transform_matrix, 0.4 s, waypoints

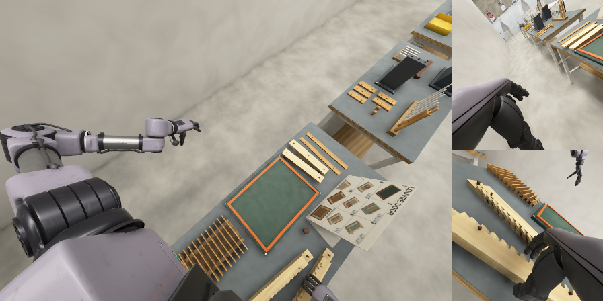R 233 -483 15, 0 0 -100, 4 100 0, 58, tips 15 10 124, 24 84 125, 5 83 125, -14 84 122, -36 84 110. L 361 438 260, 0 0 -100, -100 0 0, 96, tips 15 12 123, 26 -105 124, 5 -106 125, -16 -106 122, -40 -102 103. Base. Camera 204 40 954, 30 27 -92, 67 -74 0
right matrix: -0.999 0.043 -0.001 0.233 0.043 0.999 0.005 -0.483 0.001 0.005 -1.000 0.015; gripper: 0.058; thumb: 0.015 0.010 0.124; index: 0.024 0.084 0.125; middle: 0.005 0.083 0.125; ring: -0.014 0.084 0.122; little: -0.036 0.084 0.110
left matrix: 0.000 -1.000 0.000 0.361 -1.000 0.000 0.001 0.438 -0.001 0.000 -1.000 0.260; gripper: 0.096; thumb: 0.015 0.012 0.123; index: 0.026 -0.105 0.124; middle: 0.005 -0.106 0.125; ring: -0.016 -0.106 0.122; little: -0.040 -0.102 0.103
base: 0.000 0.000 0.000

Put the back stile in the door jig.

right matrix: -0.999 0.042 -0.001 0.234 0.042 0.999 -0.001 -0.483 0.001 -0.001 -1.000 0.009; gripper: 0.056; thumb: 0.015 0.012 0.124; index: 0.024 0.082 0.125; middle: 0.005 0.081 0.125; ring: -0.014 0.082 0.122; little: -0.035 0.084 0.110
left matrix: 0.000 -1.000 0.000 0.361 -1.000 0.000 0.000 0.437 0.000 0.000 -1.000 0.260
